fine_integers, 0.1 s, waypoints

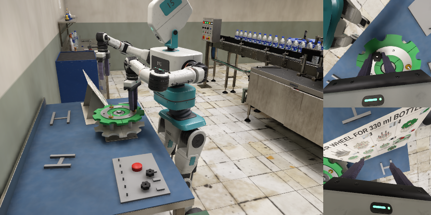R 360 -379 258, 0 0 -100, -64 -77 0, 98. L 337 30 165, 0 0 -100, 77 63 0, 35. Base. Camera 897 1263 699, -48 -79 -37, -86 52 1
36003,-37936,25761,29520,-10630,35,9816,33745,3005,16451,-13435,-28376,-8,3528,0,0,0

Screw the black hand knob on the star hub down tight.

36026,-37910,25709,29554,-10648,-22,9816,33710,2931,16464,-17779,-25882,-14,0,-18,20,-7
